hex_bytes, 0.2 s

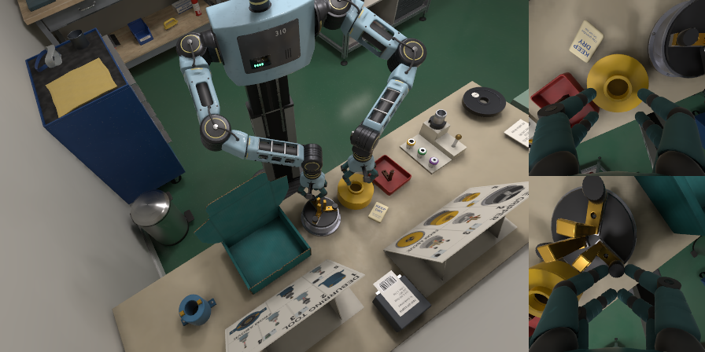R 28 1041 579, 0 100 0, -98 0 20, 19, tips 18 -18 130, 19 17 131, -19 8 127, -19 -8 127. L 192 1010 611, 0 100 0, -100 0 -4, 53, tips 19 35 131, 19 -35 131, -19 -34 131, -19 35 131. Base. Camera 1138, -12 84 54, 99 15 0

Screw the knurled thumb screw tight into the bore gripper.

80684E8058058043F0D60800800800800800800800800800800800800800800800800800800853800800800800800800800800800800800800800800800
